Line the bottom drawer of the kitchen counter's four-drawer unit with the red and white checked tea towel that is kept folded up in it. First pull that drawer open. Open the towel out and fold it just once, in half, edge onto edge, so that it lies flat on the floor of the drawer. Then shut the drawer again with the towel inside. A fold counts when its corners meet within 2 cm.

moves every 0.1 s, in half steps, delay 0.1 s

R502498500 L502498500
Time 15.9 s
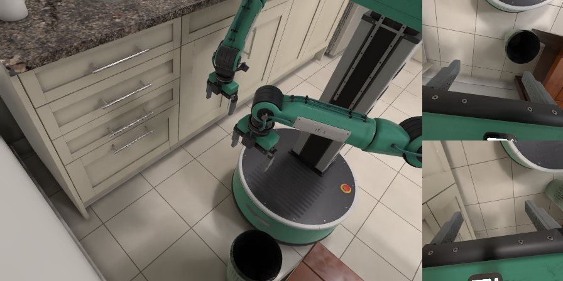C549 R533689459500600500570500429110e567596537 L549666382500600501570501428110e640612359

R499498496501502504500 L502492498500502502500
R493496491504506513494 L503484496499504504497
R490492484507510521500 L505474493499508506500
R485490479510512528495 L506464491497510506500
R482490475511512532500 L506458489497512508500
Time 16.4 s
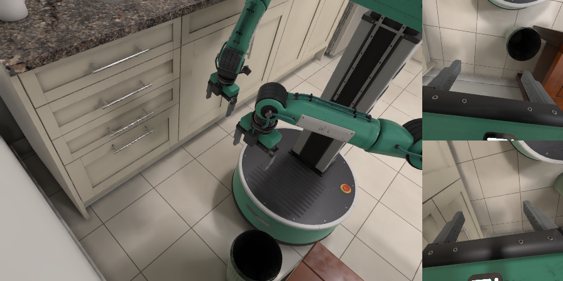C549 R531688457490599504566510425099e569598535 L550662381497600500567502425107e642612357

R478488472511514534496 L506456489499512508496
R480488474511514534500 L506458487499512508500
R482486475511514534496 L506458487497512508500
R482486475511514534500 L506458489496514510500
R482486475511516534496 L506458489497514508495
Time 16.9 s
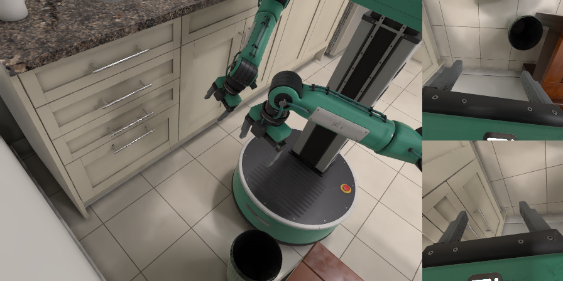C549 R526685450462591516549534420091e578605525 L551651378490599498558504418103e645611352

R480486476511516534500 L506458489499512508500
R480484476511514534495 L508456489499512508500
R479482480511514534500 L508456489497512508500
R477480480511514534496 L506456489497512508496
R475480482511514534500 L508458489497512508500e507488471
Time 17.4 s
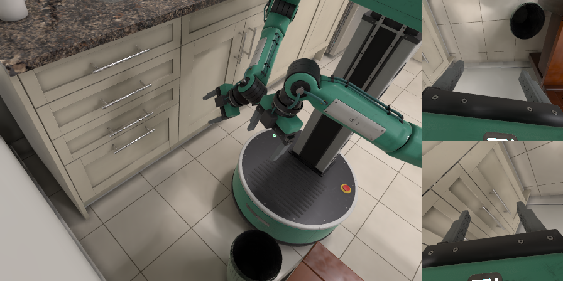C549 R520681444440574531525554419078e583612512 L552640375482598497547506412094e647609346

R472478483511514534495 L508456489499512508497
R468474483514508529500 L508452489498516510500
R463470480517498519496 L508448487498522514496
R451466476520490511500e455506477 L510444487495528515500
R441462476521484507495 L510440485495532515496
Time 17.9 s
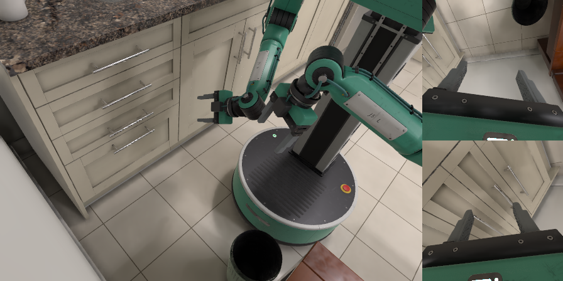C549 R511675439426553542506567426069e581616500 L554628372472596499532508406087e650606338

R434458481522482504500 L510438487497534516500
R430456485524482502495 L512438488497534518496
R430454485524482504500 L512438488497534518500
R427452486522482504495 L514436486497532518496
R427454486522482502500 L514436488497532518500
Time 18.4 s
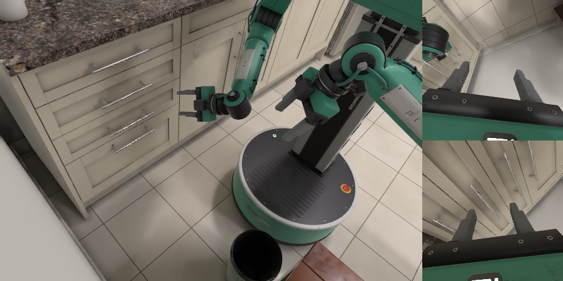C549 R493664433417541539513581443054e567615497 L557612368458591506501507400075e656600327

R425452486524482504495 L514436488495534517497
R425452486524482504500 L514436488495534515500
R425454486522482504495e437482502 L514436488497534516496
R425454486522480504500 L514436488497534518500
R427454486524480504500 L514436488497532518500
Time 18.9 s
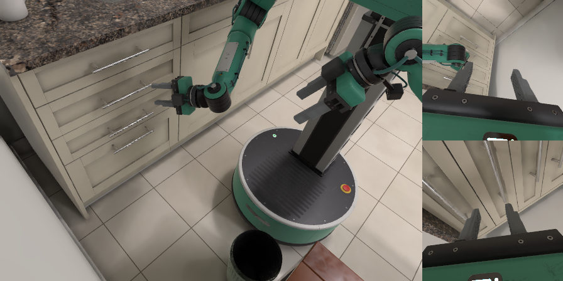C549 R473652429411531532519591464044e552612497 L560595364448584518470501405068e661592316

R439460488520484503500 L514444490497528516500
R455468491514488502500 L511458494498522512500
R474482496508494501500 L507476497499512506500
R490490498504498501497 L504488501500504502497
L502496500500502500497
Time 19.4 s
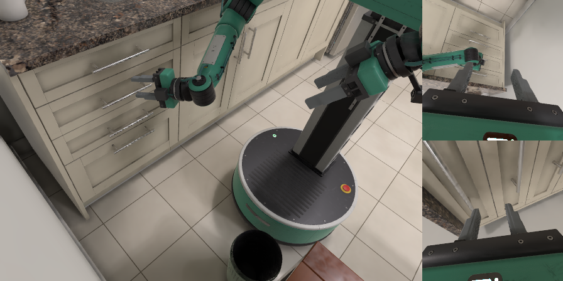C549 R460645427407525526520596479043e541608498 L563584362444578526452495412068e666585309

R502498500 L502498500500500500500
hold
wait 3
R502496502
R504496503 L504498503
hold
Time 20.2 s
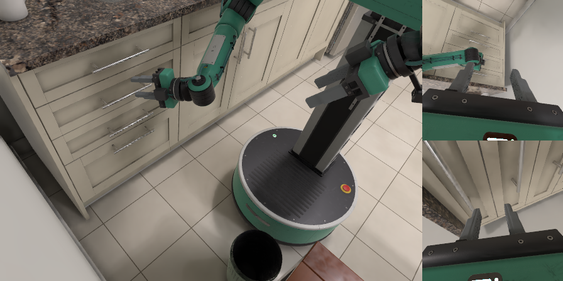C549 R460644427407525526520596479041e541608498 L563584362444578526452495412065e666584309

hold
hold
L500500500
R500502500 L502504500
R502510500e496510499 L502510502e500510498
R502518500e496520499 L502518502e498518498
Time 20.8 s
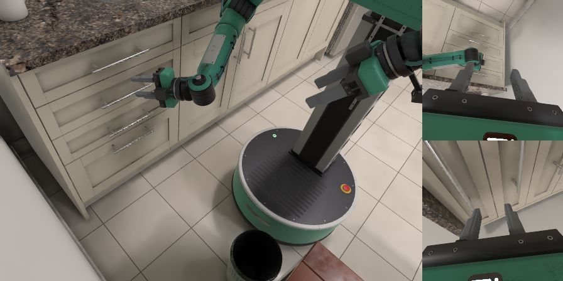C549 R460645427407525526520596479041e541608498 L563585362444578526452495412065e666585309

R502524502e498530500 L502526500e496528497
R500530502e500536500 L502532500e498534500
R502540500e500542498 L502538500e500542500
R502546500e501544496 L502546502e502546502
R502552500e501544496 L502552502e506546503
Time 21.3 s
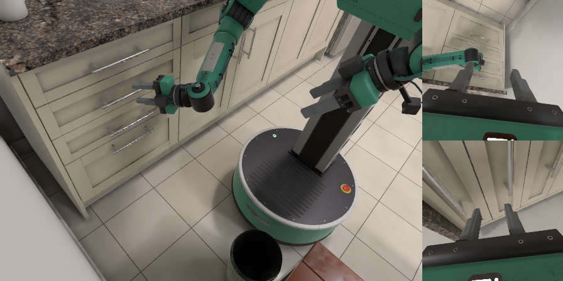C549 R460653427407525526520596479041e541616498 L563592362444578526452495412065e666592308

R502550500e501544496 L502550500e504544503
R502542500e500544498 L502544500e500544500
R500542500e500544500 L502542500e500544500
R500542502e500544500 L502542502e498544500
R502542500e500544498 L502542502e498544500
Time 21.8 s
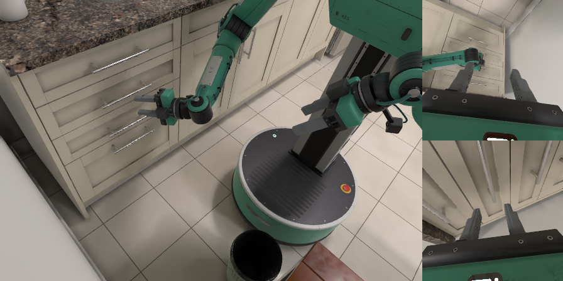C549 R461665427407525526520596479041e541627497 L563605362444578526452495412065e667604309

R502542500e500544500 L502542502e500544500
R502540500e500544500 L502540500e498542500
R500540502e500544500 L502542500e500544500
R500540502e500544500 L502542500e498544500
R502544500e498544498 L502544500e500544500
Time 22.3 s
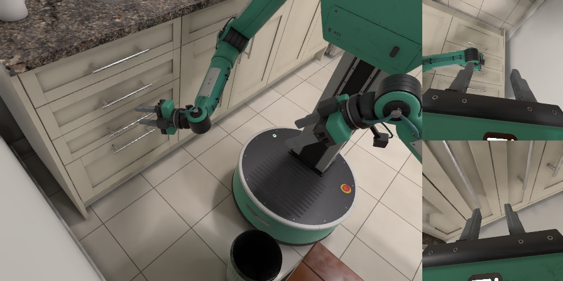C549 R461677427407525526520596479041e541639497 L563617362444578526452495412065e667616309

R502542500e498544500 L500540500e498542500
R500542500e500544498 L500542502e500544500
R500540500e500544498 L502542502e500542500
R502542500e500544498 L502544500e502544500
R502540500e500542500 L502540500e500542500
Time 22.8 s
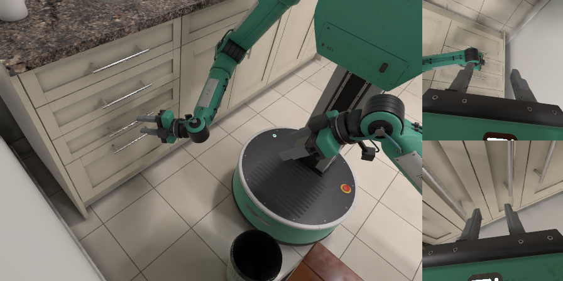C549 R460689427407525526520596479041e541651497 L563629363444578526452495412065e667627309

R502540502e500542500 L502538500e498542500
R502540500e500542500 L502540502e498542500
R500544500e500544498 L502544502e500544500
R500540500e498542500 L502540500e498542500
R500538500e500542500 L502540500e498544500
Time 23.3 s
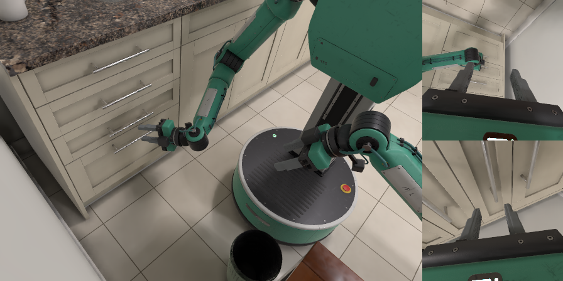C549 R461700427407525526520596479041e541662497 L563640363444578526452495412065e667639309

R502538500e500544500 L502540500e498544500
R502542500e500544500 L500542500e500544500
R502544502e500544500 L500544500e500544500
R500542502e500542500 L502542502e500542500
R500540500e500542500 L502540502e500542500
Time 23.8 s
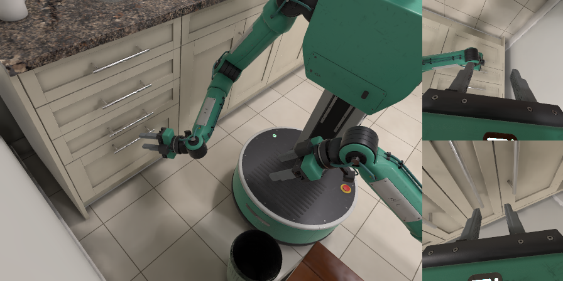C549 R461711427407525526520596479041e541673497 L563651362444578526452495412065e667650309

R500540500e500542498 L502540500e500542500
R502540500e500542500 L500542500e500542500
R502540500e500542500 L502540500e500542500
R502534500e500542502 L502534500e496540499
R500528500e497540504 L502528502e492538497
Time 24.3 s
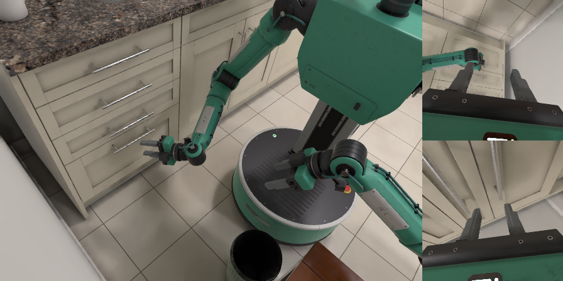C549 R461722427407525526520596479041e541684497 L563662362444578526452495412065e667661309

R500520500e498530502 L500520502e494528497
R500514500e500518500 L500514500e498518500
hold
hold
hold
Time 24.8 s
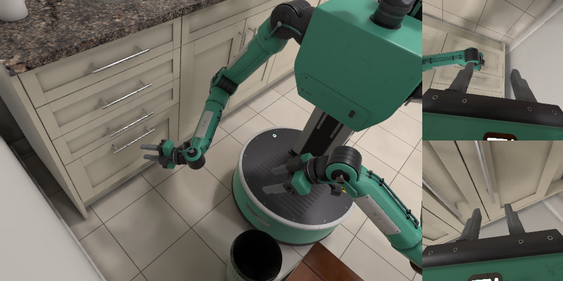C549 R460728427407525526520596479041e541691498 L563667362444578526452495412065e666667308

R489502508500498500500
R475506516
R459510528498496500500
R450512532498494500500
R445512538498494502500
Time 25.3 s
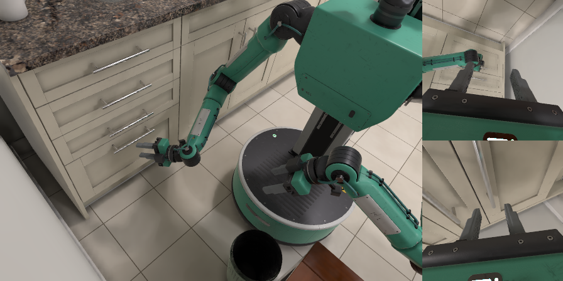C549 R454729431406526524521596479041e539689500 L563667362444578526452495412065e666667308

R448512534498496502500
R455512525498496500500
R463510516
R468506511
R470504507500500500486
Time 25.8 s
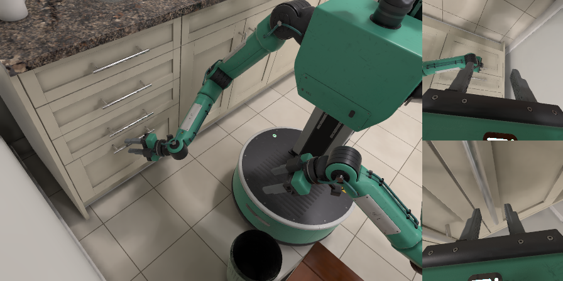C549 R442733437406526521521595478041e535686503 L563667362444578526452495412065e666667308

R479502505
R489502502
R498500502
hold
R502498500500500500482
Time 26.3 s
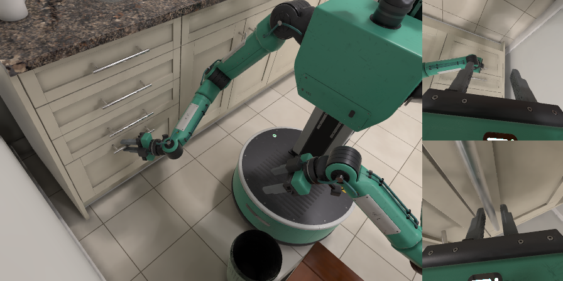C549 R438734438406526521521595478027e533685502 L563667362444578526452495412065e666667308

hold
hold
hold
R500498500500500500494
R500498500500500500494
R500498500500500502494
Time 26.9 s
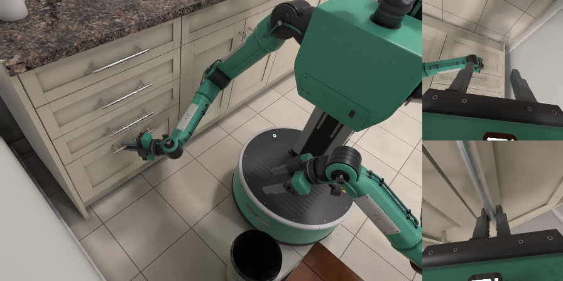C549 R438734438406526521521595479012e533685502 L563667362444578526452495412065e666667308

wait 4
R509498491
R524498478
R544498454
R566498432
R578498419498500500500
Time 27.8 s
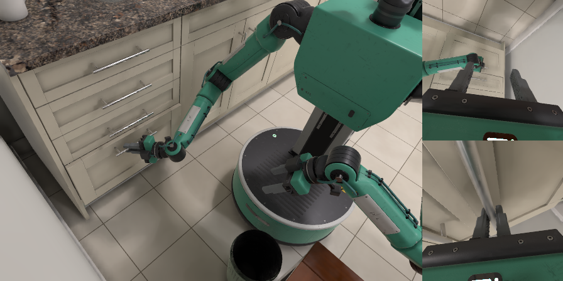C549 R442734434405525521521596479012e534687500 L563667363444579526452495412065e666667308

R578498419 L502498500
R573498425
R571498424 L502498502
R571498424
R573498425
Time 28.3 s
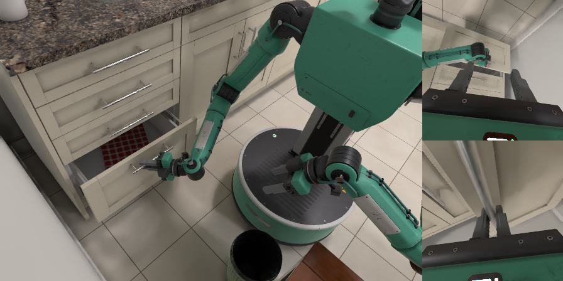C549 R461734414406525521521596479012e542694488 L563667363444578526452495412065e666667308

R573498425
R573498425
R571498426
R571498426
R571498426
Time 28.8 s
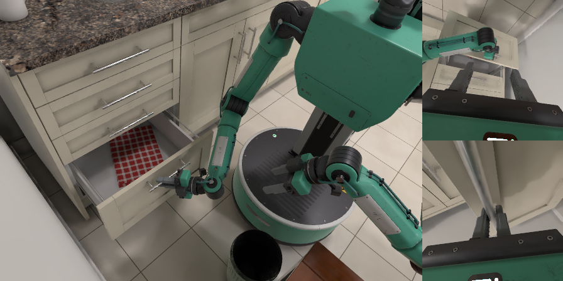C549 R480734395406525521521596479012e551698473 L563667362444578526452495412065e666667308

R573498425
R573498425
R573498425
R571498426
R571498426
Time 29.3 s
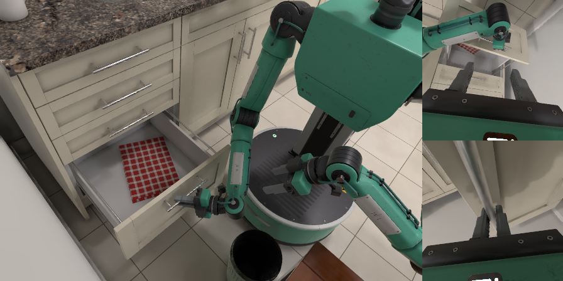C549 R498734376406525521521596479012e561699456 L563667362444578526452495412065e666667308

R563498433
R549498449
R531496469
R519496481
R512496490
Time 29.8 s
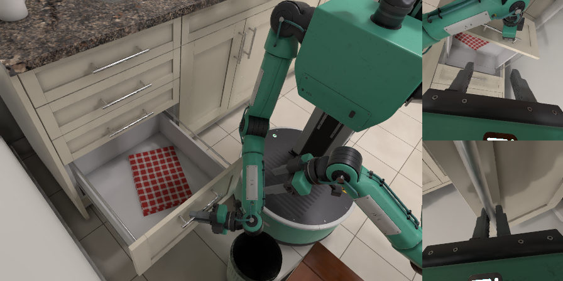C549 R510733363405525521521596479012e568696442 L563667362444578526452496412065e666667308

hold
hold
R502496498498500500500
hold
hold
R502496500498500500515
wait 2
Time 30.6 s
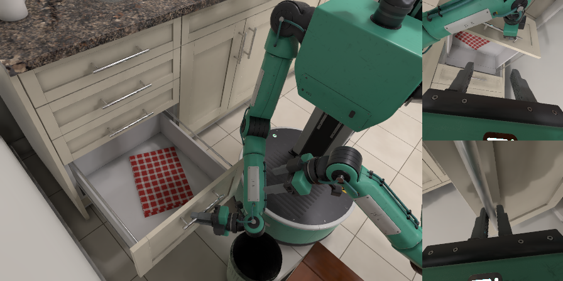C549 R512733362405525521521595479026e569696441 L563667362444578526452495412065e666667308

hold
R500500502500500500523
R510494500
R525484496
R534464493498500500500
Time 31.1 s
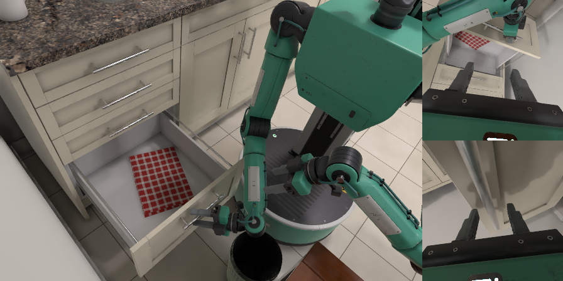C549 R512733362405525521521595479050e569696441 L563667362444578526452496412065e666667308

R531444495498500498500
R510422500496498497500
R487408506492498497500
R469418515491500492500
R462438522489502490500
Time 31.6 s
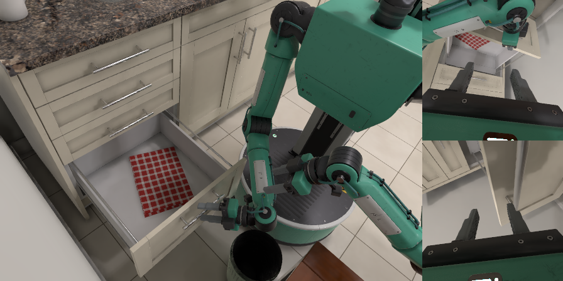C549 R517717361406528519524594476050e571697444 L563667362444578527452496412065e666667308

R461466526486508484500
R465486529481514479500
R465498531480516474500
R462506532480516474500e493502503
R460512534480516474500
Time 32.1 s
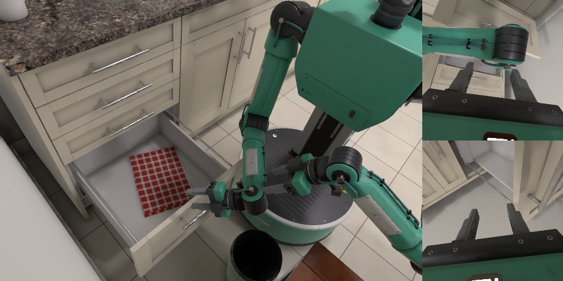C549 R507709367414546521536585461050e569698447 L563667362444578526452496412065e666667308

R460514534480516474500
R462514534480516472500
R462514534478518472497
R462514534478518472500
R462514532480516474500
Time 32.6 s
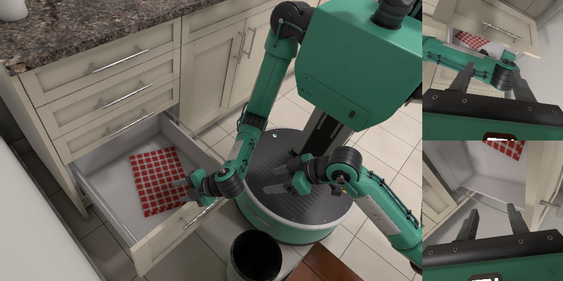C549 R497713376432570522548565441050e568698447 L563667362444578526452495412065e666668308

R463516530480516474500
R465520529478516472500
R470522525478516472500
R472524526480516472500
R470530525482516475500
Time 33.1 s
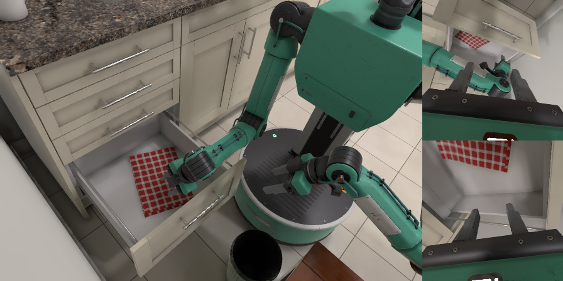C549 R487718383455588515551540423047e566697445 L563667362444578526452495412065e666668308

R466538525483514477500
R463554528487512480500
R461570530489510482500
R461584526491508482500
R466592523492508485500
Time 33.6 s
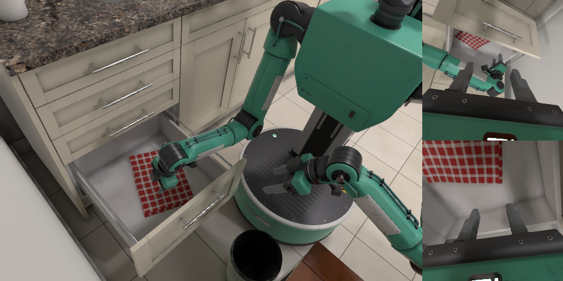C549 R478731390476597507547518414047e561696444 L563667362444578526452495412065e666668308

R470598520492508485500
R471600518492508485500
R469600517492508485500
R471598518492508485500
R475580514494506487500
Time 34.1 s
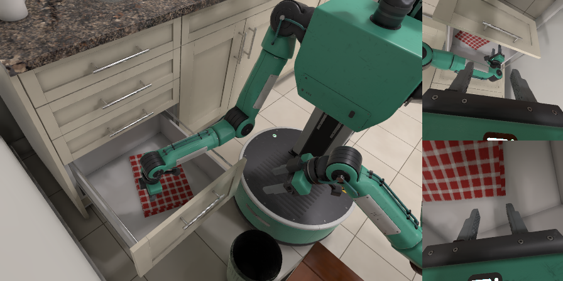C549 R469757395491600502542506409047e551693444 L563667362444578526452495412065e666668308

R482556509495504491500
R491530505497502495500
hold
hold
hold
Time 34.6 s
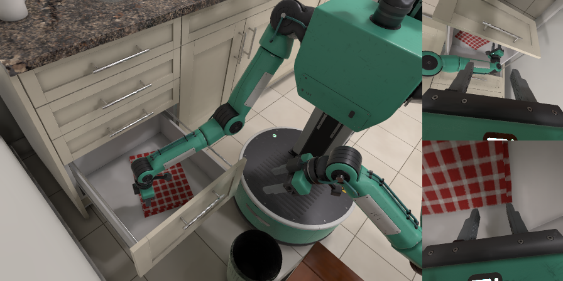C549 R465771397499600499539500408047e542689443 L563667362444578526452495412065e666668308

R502506502
R500516502
R500524502
R500530502
R502534502
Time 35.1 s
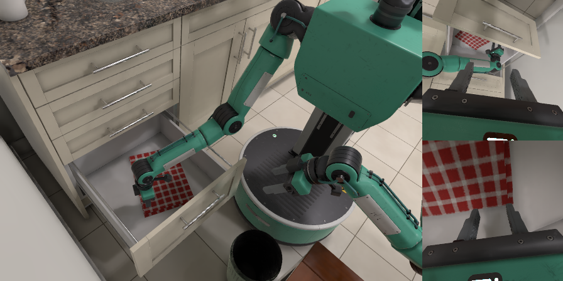C549 R465774397499600499539500408047e541689443 L563667362444578526452495412065e666668308

R500534502
R500532502
R500532502
R500524500
R502516502
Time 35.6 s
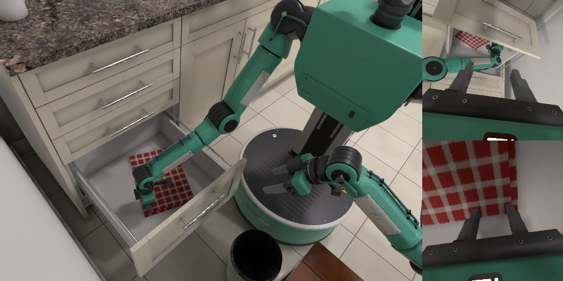C549 R465784398499600499539500408047e536685441 L563667362444578526452495412065e666668308

hold
hold
R500498500
hold
hold
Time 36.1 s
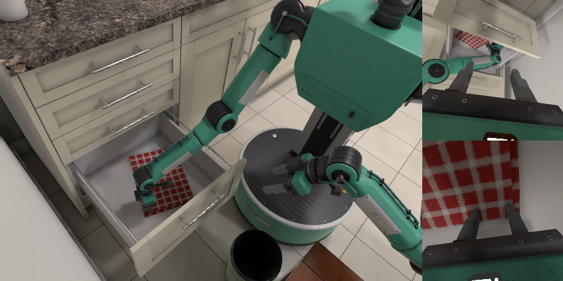C549 R465786398499600499539500408047e534684441 L563667362444578526452495412065e666668308

hold
R502500500
R502502500500500500476
hold
R500500502
R500502502
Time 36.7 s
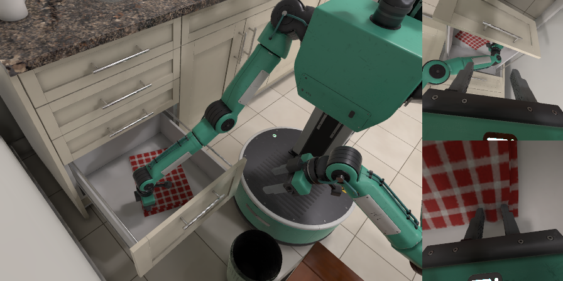C549 R465787398499600499539500408023e533684440 L563667362444578526452495412065e666668308

R502502500500500500490
R502502500500500500490
R502502500500500500493
R502502502500500500493
R504502503500500500495
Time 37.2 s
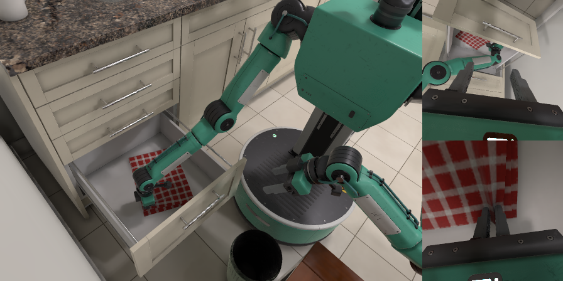C549 R464787398499600499539500408003e533683440 L563667362444578526452495412065e666668308

hold
hold
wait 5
R502484502
R499464506498500502500
R497440508497500504500
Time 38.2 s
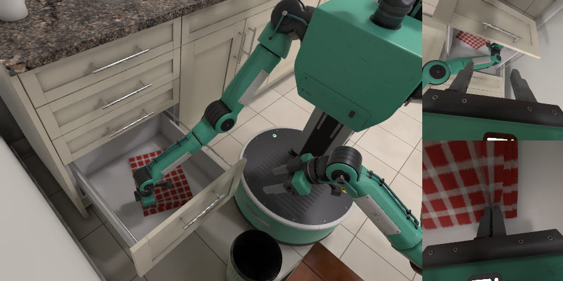C549 R465786398499600499539500408002e534684440 L563667362444578526452496412065e666668308

R496422510497500506500
R496416510
R496416510497502504500
R496416510497502504500
R496416510497502506500
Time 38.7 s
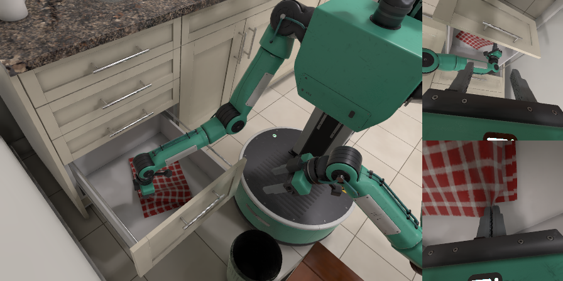C549 R464768400495600497538499408002e545692447 L563667362444578526452495412065e666668308

R495414507
R495416505499500504500
R495414505497500504500
R497414506497500506500 L500500502
R495408503494502509500 L497500504502500502500
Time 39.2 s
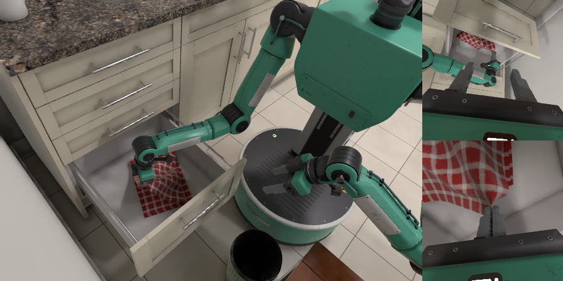C549 R462746402491599495538499407002e549694449 L563667362444578526452496412065e666668308

R494402499490504515500 L495498507503498505500
R492396497487504518500 L492498509503498507500
R495396495487504518500 L490498511503498507500
R495398495487506518500 L492500511503498507500
R493398493487506520500 L492500511505498507500
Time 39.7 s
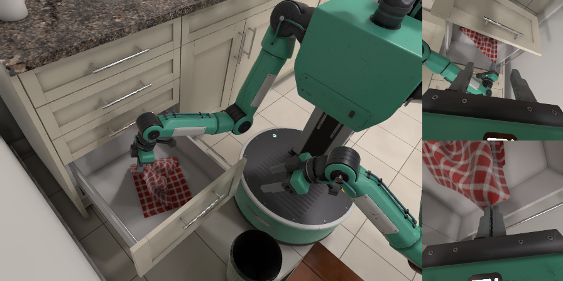C549 R461720402478597486536495407002e552695449 L561667364441576528454496412065e666669310

R493396493487504518500 L492498511505498507500
R495394491487504518500 L490498511503498505500
R495396493487504518500e494490477 L492498511503498505500
R495396493487504520500 L492500511503498507500
R493394493487506520500 L492500511505498507500
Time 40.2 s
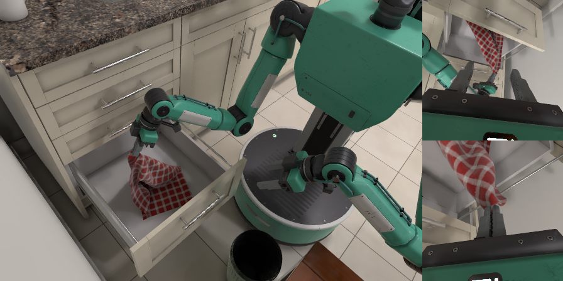C549 R459693400461589476533489406002e552694446 L559668367436572529455497411065e666672312

R493394493487506518500 L492498511505498507500
R493394493487504518500 L491498509503498507500
R495394493487504520500 L492498509503498507500
R495394493487504520500 L492500511505498505500
R497394493487504520500 L492500511505498505500
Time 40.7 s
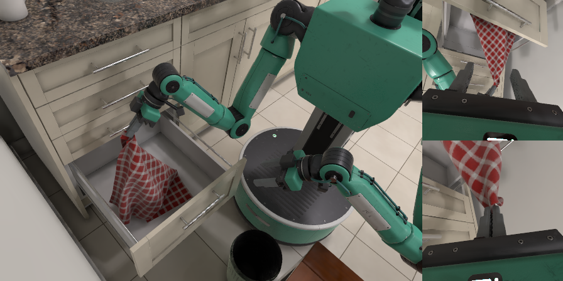C549 R458666398446578468531483407002e547690440 L556668369432567530457497410065e667675315

R495392495487504518500 L490498511503498507500
R495392495487506518500 L492498511503498507500
R495390493487506520500 L492498511505498507500
R497394493487504520500 L492498509505498507500
R497392495487504520500 L492498509503498507500
